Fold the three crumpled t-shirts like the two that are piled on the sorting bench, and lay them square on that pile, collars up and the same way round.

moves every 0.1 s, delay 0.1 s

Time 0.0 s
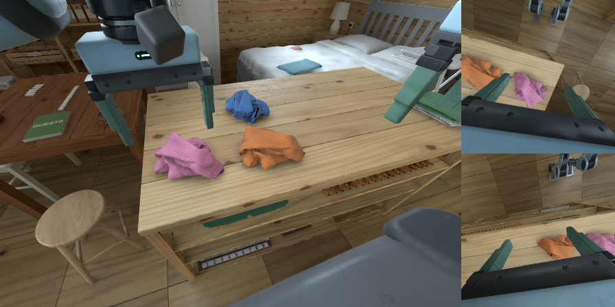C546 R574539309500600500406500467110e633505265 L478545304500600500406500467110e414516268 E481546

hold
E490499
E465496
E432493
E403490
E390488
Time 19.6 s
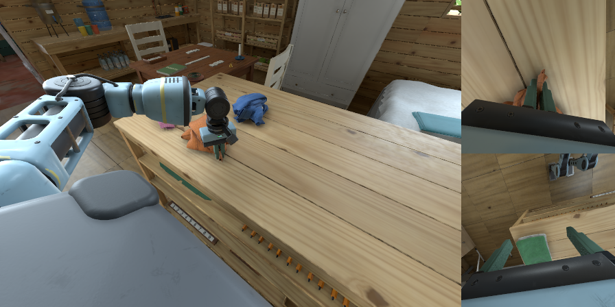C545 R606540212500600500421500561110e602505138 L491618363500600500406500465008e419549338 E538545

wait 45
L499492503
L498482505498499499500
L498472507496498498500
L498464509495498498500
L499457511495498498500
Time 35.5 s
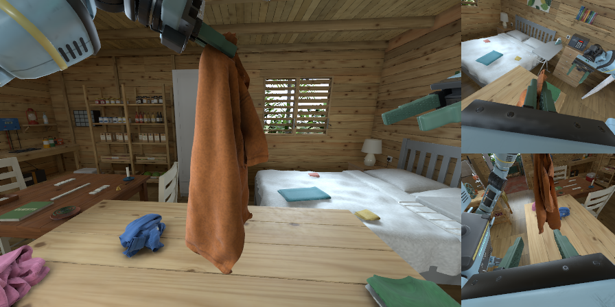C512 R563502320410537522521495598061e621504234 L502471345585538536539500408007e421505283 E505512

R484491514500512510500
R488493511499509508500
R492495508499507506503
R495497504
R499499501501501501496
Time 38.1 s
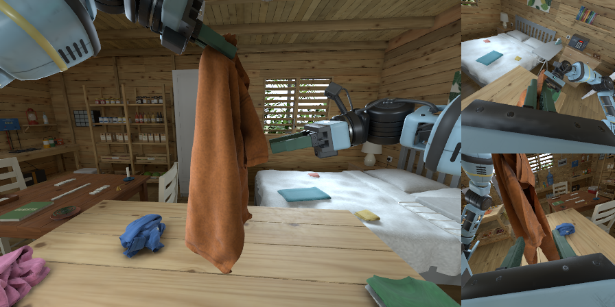C512 R521517345404525516517500599056e607520269 L502471346585538536539500408007e421505283 E505512

R488503501e501532517 Le498497498
R493502503500501501500e501531515
R499499503
hold
hold
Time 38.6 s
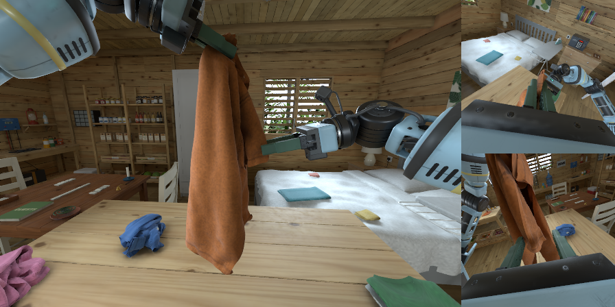C512 R518517346404524517517500598056e607530274 L502471345585538536539500408007e421505283 E505512

hold
hold
hold
hold
hold
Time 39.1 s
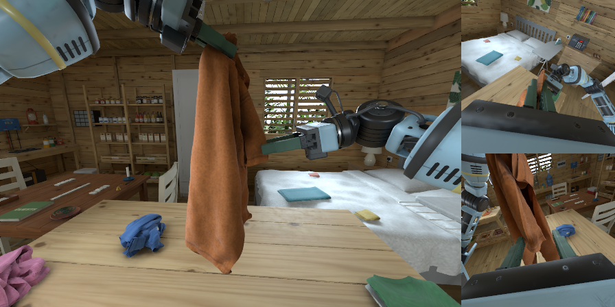C512 R518517346404524517517500598056e607530274 L502471345585538536539500408007e421505283 E505512

hold
hold
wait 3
R496502503500505500497
R492503505500510500504
R490503505501512500500
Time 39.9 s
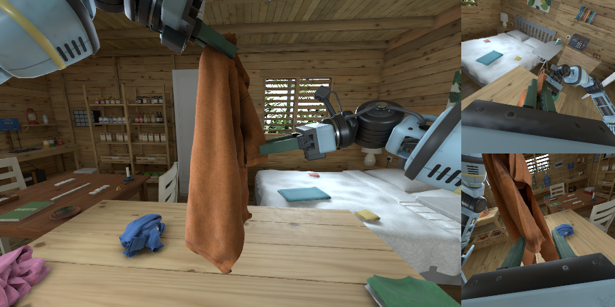C512 R516518347406524523524500597050e608529273 L502471345585538536539500408007e420505283 E505512

R491502505501512500500
R495501504
R499500501500503500500
hold
hold
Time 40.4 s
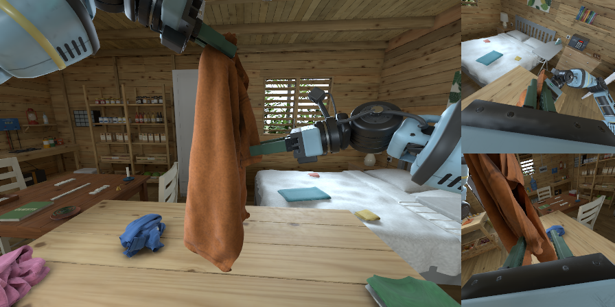C512 R513519348409524534535500594050e609525270 L502471345585538536539500408007e421505283 E505512

hold
R499499500500500500460
R499500500500500500460
R500500500500500500460
R501500500500499500473
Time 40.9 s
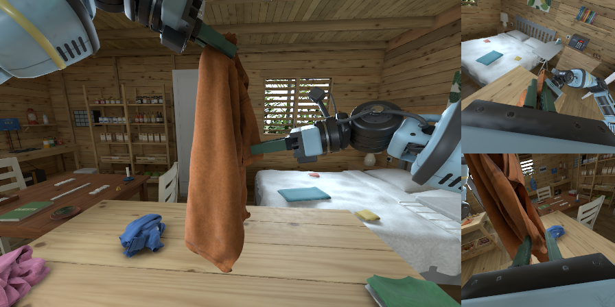C512 R513519348409524534535500594013e609525271 L502471345585538536539500408007e421505283 E505512

hold
hold
R499500500
hold
hold
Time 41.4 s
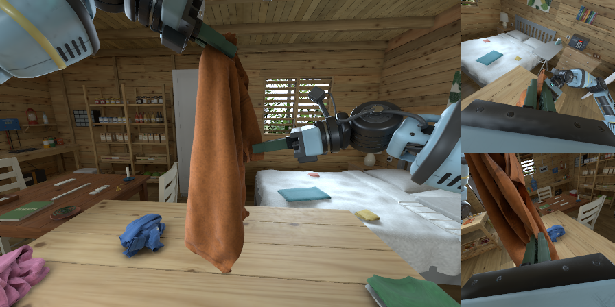C512 R513519348409524534534500594003e609526271 L502471345585538536539500408007e421505283 E505512

hold
R501499500 L500501500
R505495498499501499500 L497505499
R510488496499502498500 L493509498500501501500
R514482494499503497500 L489513498499503501500
R516479493499503497500 L488516499499504501500
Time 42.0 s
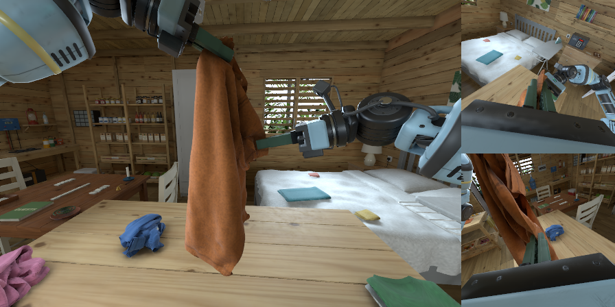C512 R517514347410526536537500593003e610522268 L499474345586538535538500407007e416507283 E505512

R517478493499502496500 L487518500500504501500
R518478494498502496500 L487518499500504501500
R519477493498503497500 L487518499499503502500
R520476493499503497500e503489490 L488518500499503502500
R520477493499503496500 L488518499500504501500
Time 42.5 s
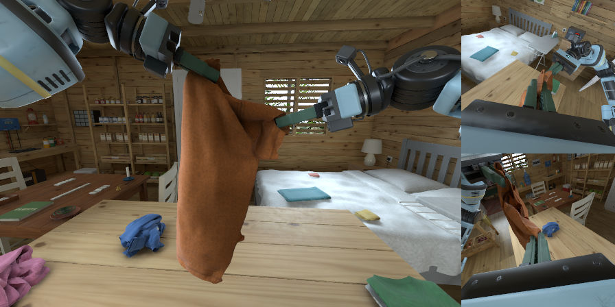C512 R527502343414533539541500591003e612515262 L492484345587541529532500405007e408514285 E505512

R518479494498503497500 L487519499500504501500
R514482495498502497500 L488516499499503501500
R512485496499502498500 L492511499499502501500
R508492498 L496506499500502501500
R504498499 L499502500500501501500
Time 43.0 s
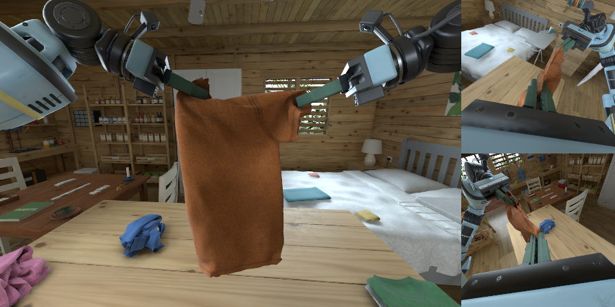C512 R534494341417537541545500589003e611510258 L488492344588542524527500404007e403520286 E505512

R501500500500500500500
hold
R500499500
L499500500
hold
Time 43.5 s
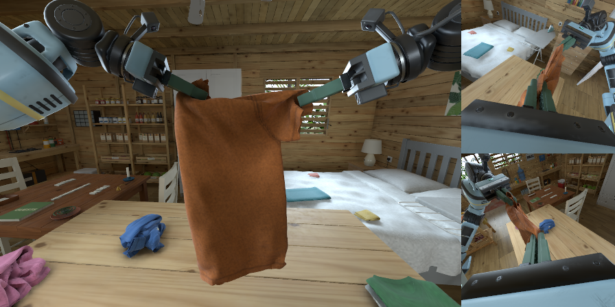C512 R534494341417538541545500590003e611510258 L488492344587542524526500404007e403519286 E505512

hold
hold
hold
hold
hold
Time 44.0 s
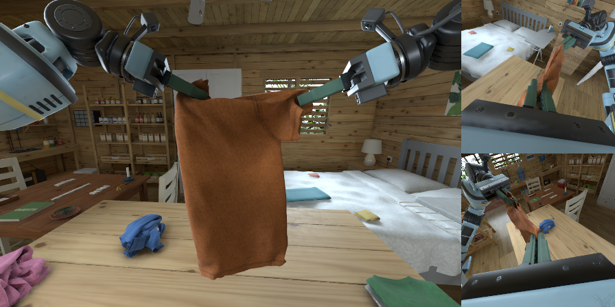C512 R534494341417538541545500590003e611510258 L488492344587542524526500404007e403520286 E505512

hold
hold
hold
hold
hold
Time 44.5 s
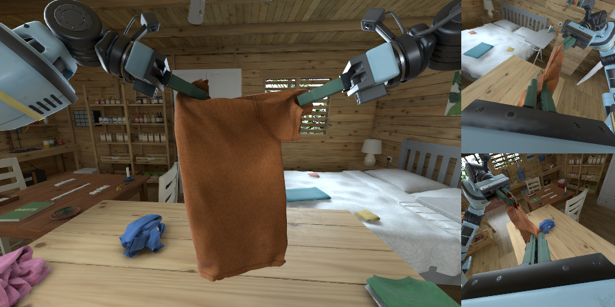C512 R534494341417538541545500590003e611510258 L488492344587542524526500404007e403520286 E505512

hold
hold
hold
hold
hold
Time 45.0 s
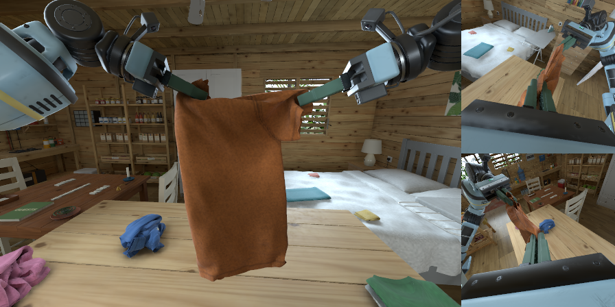C512 R534494341417538541545500590003e611510258 L488492344587542524526500404007e403520286 E505512

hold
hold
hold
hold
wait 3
R499493498 L503505497500501499500
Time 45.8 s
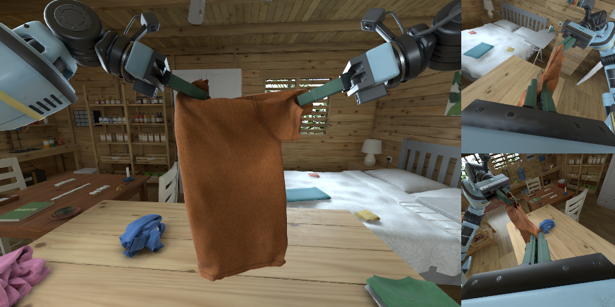C512 R534494341417538541545500590003e611510258 L488492344587542524526500404007e403520286 E505512

R498486495 L507512495500502498500e492507499
R496479491501500501500 L512518492501503498500
R494476489 L515521490501503497500
R494473487501500502500 L517523489501504497500
R493475488 L516522489500504497500
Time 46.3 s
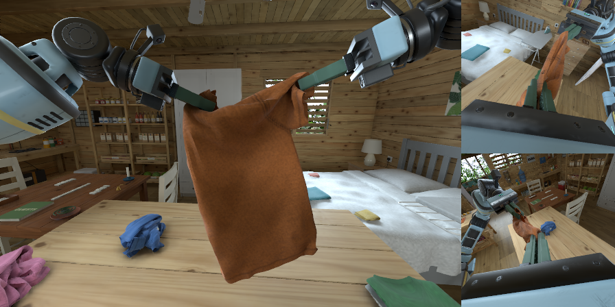C512 R532484337417536542545500590003e608505256 L493500341590538521523500403007e398526287 E505512

R495479490501500501500 L514519489500503497500
R497484493 L511514491500502497500
R499490496 L506508495
R500495499500500501500e501502502 L502504498500501500500
hold
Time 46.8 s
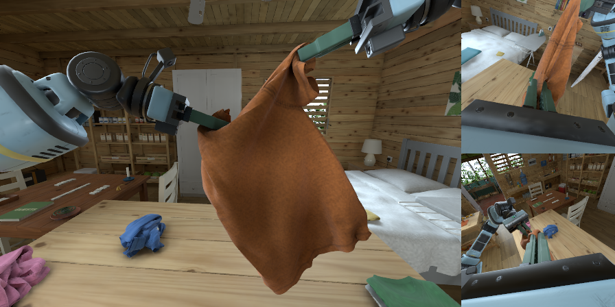C512 R530476333416535542544499590003e606502255 L499507336593534517519499402007e397530288 E505512

hold
hold
L500499500500500500500
hold
hold
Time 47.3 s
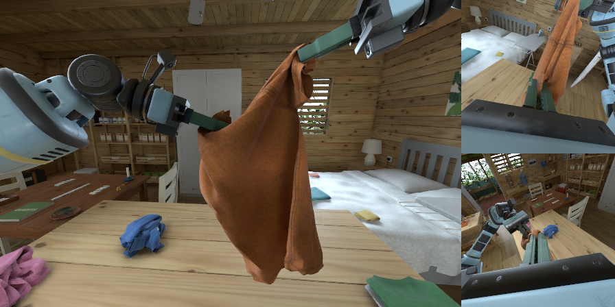C512 R530476333416535542544500590003e606503256 L500507336593533517518499402007e397530288 E505512

L499501500
L499501500500500501540
L499501500500500501540
L500501500500500500540
L500500499500500500538
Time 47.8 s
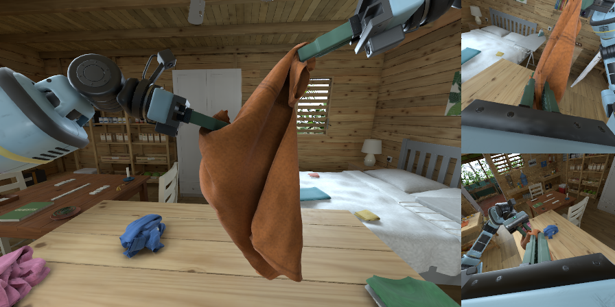C512 R530476333416534542545500590003e606503256 L499507336593534517518499402030e397530288 E505512

hold
L500499500
hold
hold
hold
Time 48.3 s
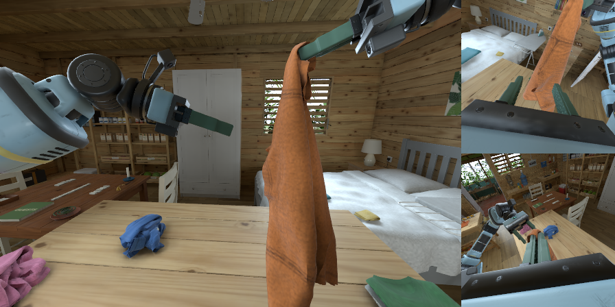C512 R530476333416535542544500590003e606503256 L499507336593534517518499402060e397530288 E505512

hold
L491499499
L480498499
L470496498501499498500
L464496495501499497500
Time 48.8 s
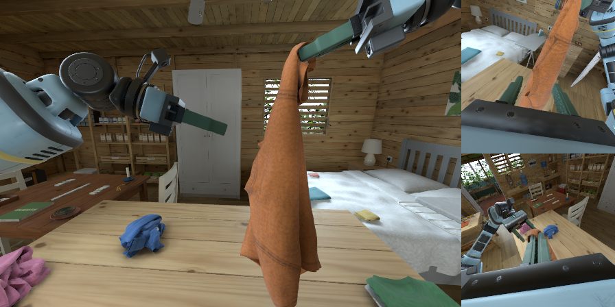C512 R530476333416535542544500590003e606503256 L494506336593533517518500402060e392532286 E505512

L457499492501499497500
R500500500 L456504490501499496500e467515477
L462518488501498496500
L472532488500498497500
L483538491500499498500
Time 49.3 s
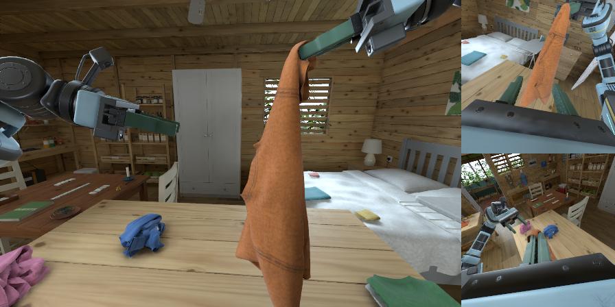C512 R530475333416535542544500590003e605503256 L473510331594527521522500402060e375541273 E505512

L492538494500499499500
L497531497500499499500
L498523498
L499512499
hold
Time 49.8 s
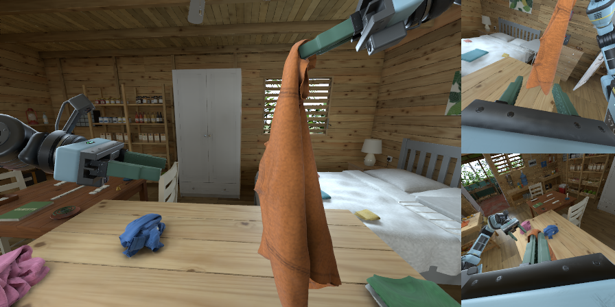C512 R530475333416535542544500590003e605503256 L469526328594524523524500403060e369549268 E505512

L500500500
hold
hold
hold
hold
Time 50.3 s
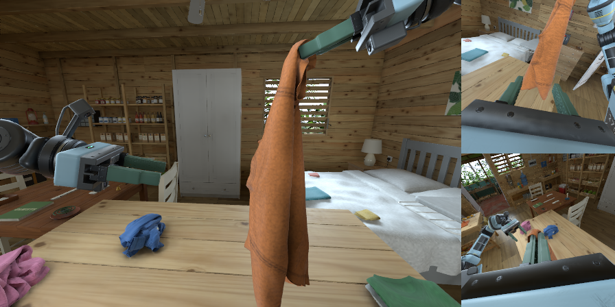C512 R530475333416535542544500590003e605503256 L469526328594525523523500403060e369549268 E505512

hold
hold
hold
hold
hold
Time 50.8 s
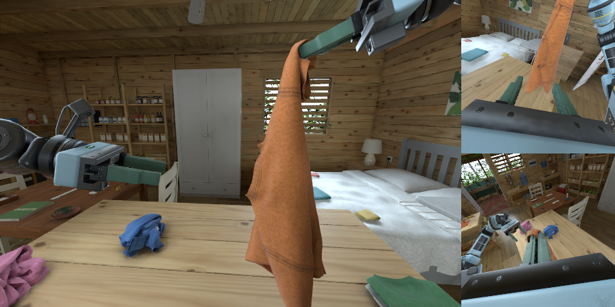C512 R530475333416535542544500590003e605503256 L469526328594525523523500403060e369549268 E505512

hold
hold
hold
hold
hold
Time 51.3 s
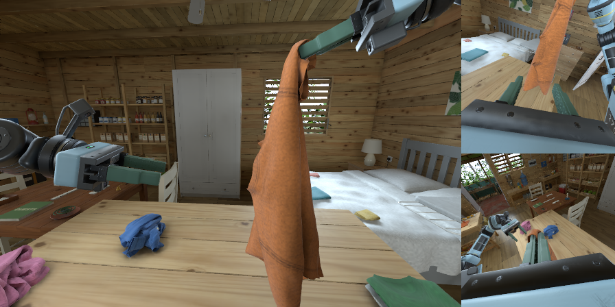C512 R530475333416535542544500590003e605503256 L469526328594525523523500403060e369549268 E505512

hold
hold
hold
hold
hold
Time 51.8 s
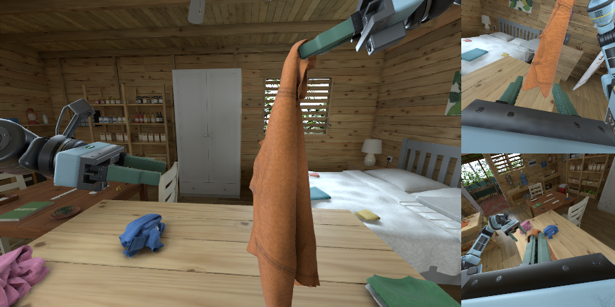C512 R530475333416535542544500590003e605503256 L469526328594525523523500403060e369549268 E505512

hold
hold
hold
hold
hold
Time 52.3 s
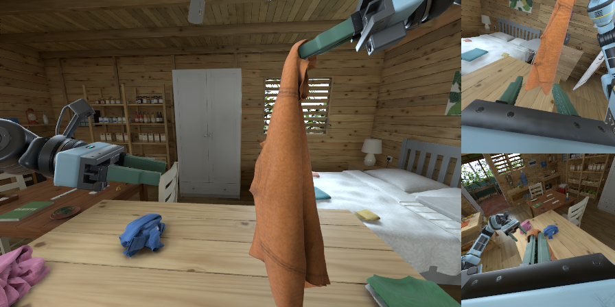C512 R530475333416535542544500590003e605503256 L469526328594525523523500403060e369549268 E505512

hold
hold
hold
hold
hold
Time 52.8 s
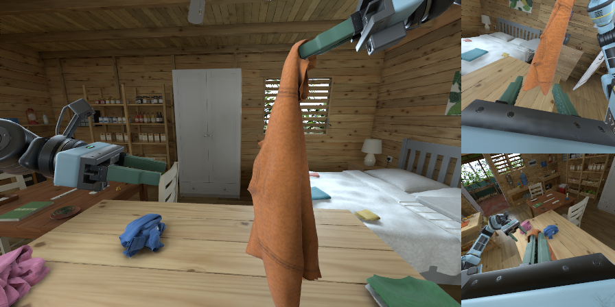C512 R530475333416535542544500590003e605503256 L469526328594525523523500403060e369549268 E505512

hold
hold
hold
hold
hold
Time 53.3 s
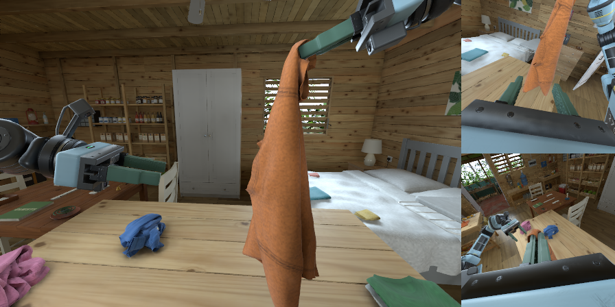C512 R530475333416535542544500590003e605503256 L469526328594525523523500403060e369549268 E505512

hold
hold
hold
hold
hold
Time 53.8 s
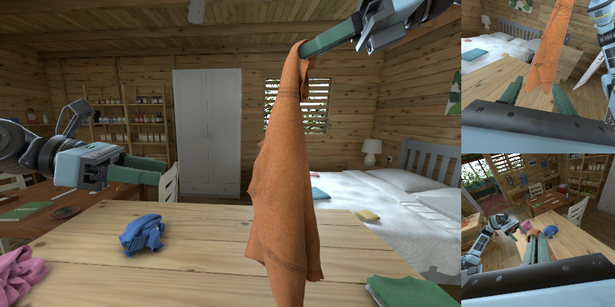C512 R530475333416535542544500590003e605503256 L469526328594525523523500403060e369549268 E505512

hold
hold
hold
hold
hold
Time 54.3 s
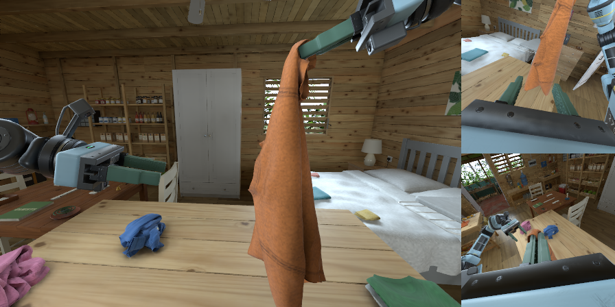C512 R530475333416535542544500590003e605503256 L469526328594525523523500403060e369549268 E505512

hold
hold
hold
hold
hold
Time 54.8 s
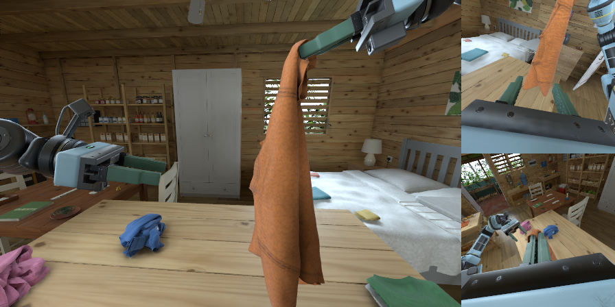C512 R530475333416535542544500590003e605503256 L469526328594525523523500403060e369549268 E505512

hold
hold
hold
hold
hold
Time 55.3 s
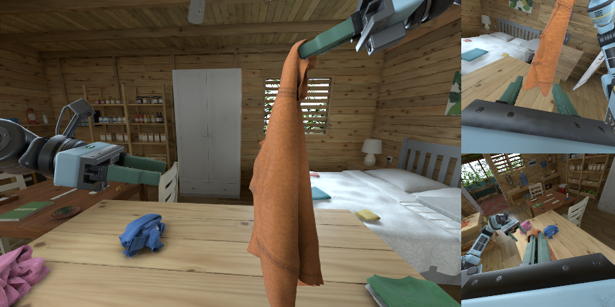C512 R530475333416535542544500590003e605503256 L469526328594525523523500403060e369549268 E505512

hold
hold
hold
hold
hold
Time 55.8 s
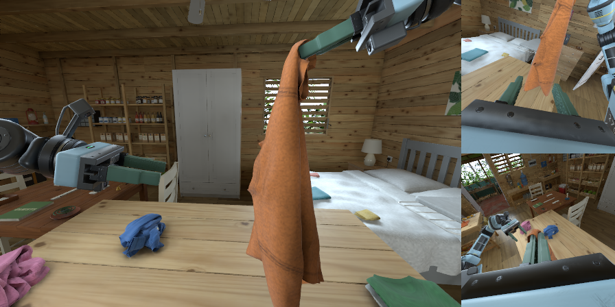C512 R530475333416535542544500590003e605503256 L469526328594525523523500403060e369549268 E505512

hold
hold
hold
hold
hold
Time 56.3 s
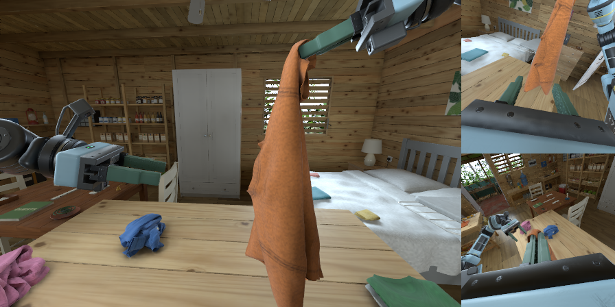C512 R530475333416535542544500590003e605503256 L469526328594525523523500403060e369549268 E505512

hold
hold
L501508503500501500500
L503517507500503500500
L506526512500504501500
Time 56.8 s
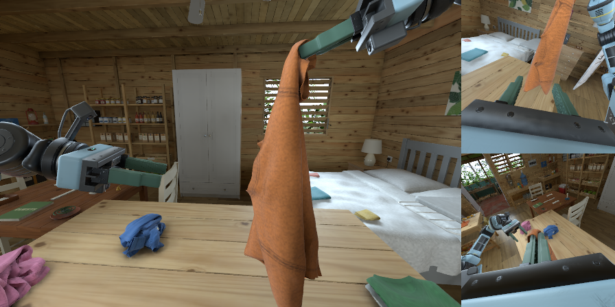C512 R530475333416535542544500590003e605503256 L470530329595525521521500402060e369551269 E505512

L509531514500505501500e508510511
L512534515500506501500
L514536516500506501500
L516538515499506502500
L518537513500507502500
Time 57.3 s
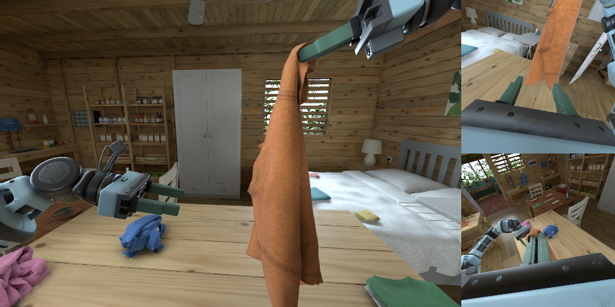C512 R530476333416535542544500590003e606503256 L476549338596527510511500401060e376559277 E505512

L521536512500507502500
L523535512500507502500e521512519
L525534511500507502500
L527533510500507502500
L528530508500507501500
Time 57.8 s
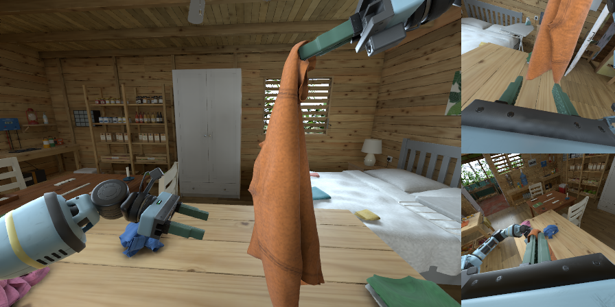C512 R530475333416535542544500590003e605503256 L489567344595530497497500400060e388566287 E505512

L530528506500506501500
L533524503500506501500
L535520501500506500500
L537518499500504500500e530506512
L536515499500502500500
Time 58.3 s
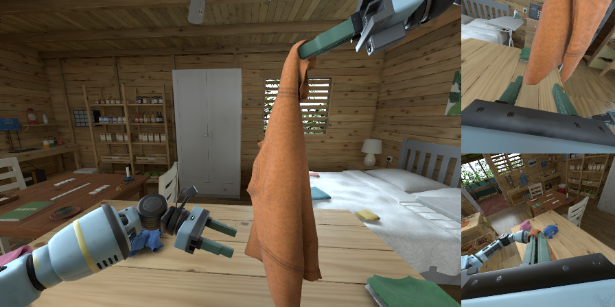C512 R530476333416535542544500590003e606503256 L507580345594531486486500401060e404572295 E505512

L529510497
L521507496
L511501498
hold
hold
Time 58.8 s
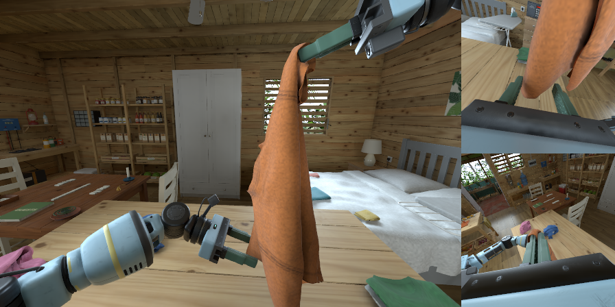C512 R530476333416535542544500590003e606503256 L517583344594531486485500401060e411574297 E505512

hold
hold
hold
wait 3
L501500500500500500492
L503500501
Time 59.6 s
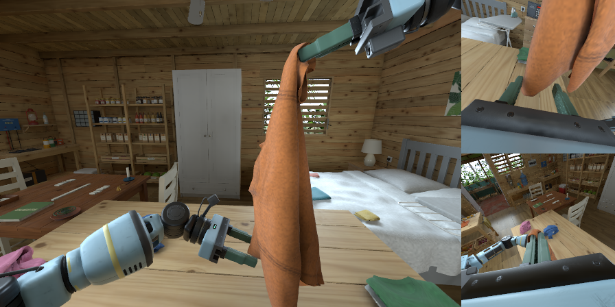C512 R530476333416535542544500590003e606503256 L517583344594531486485500401060e411574297 E505512

L505500503
L504500502
L502500501
hold
hold
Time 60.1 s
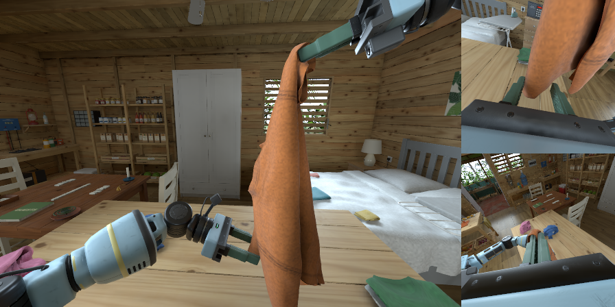C512 R530476333416535542544500590003e606503256 L518583345594531486485500401052e413574298 E505512

hold
hold
L500500500500500500490
L500500500500500500490
L500500500500500500490
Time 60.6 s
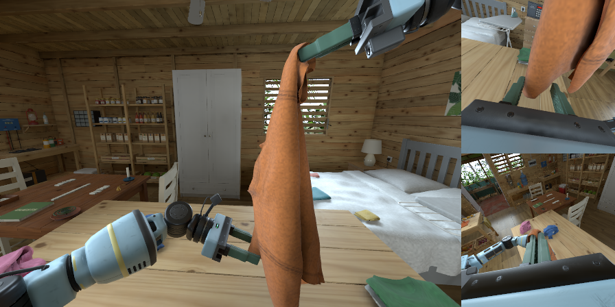C512 R530476333416535542544500590003e606503256 L518583345594531486485500401046e413574298 E505512

L500500500500500500490
L500500500500500500490
L500500500500500500490
L500500500500500500490
L500500500500500500490
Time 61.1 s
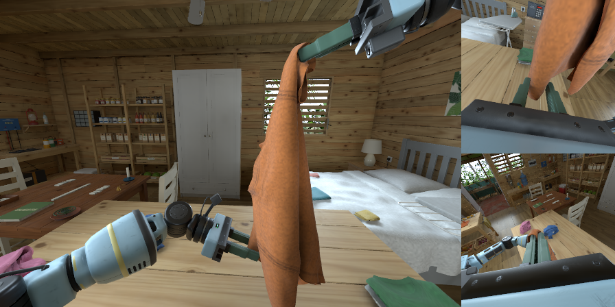C512 R530476333416535542544500590003e606503256 L518583345594531486485500401026e413574298 E505512

L500500500500500500490
L500500500500500500490
L500500500500500500493
L500500500500500500494
hold
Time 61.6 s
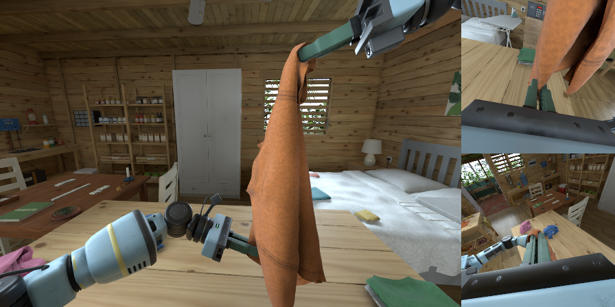C512 R530476333416535542544500590003e606503256 L518583345594531486485500401005e413574298 E505512

hold
hold
hold
hold
hold
hold
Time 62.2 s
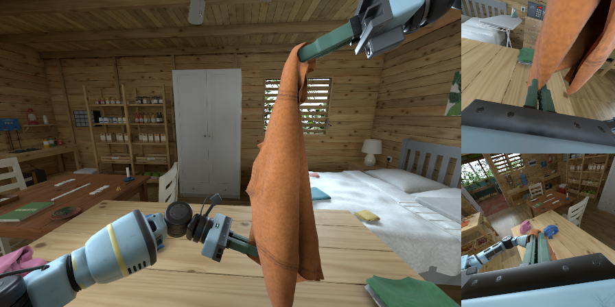C512 R530476333416535542544500590003e606503256 L518583345594531486485500401005e413574298 E505512

hold
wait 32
R503502500 L493495499500500502500
R506505500499499499500 L485490498500499504500
R510509500499499497500 L477485497501498506500
R513511500499498496500 L472482497501498508500e476476495
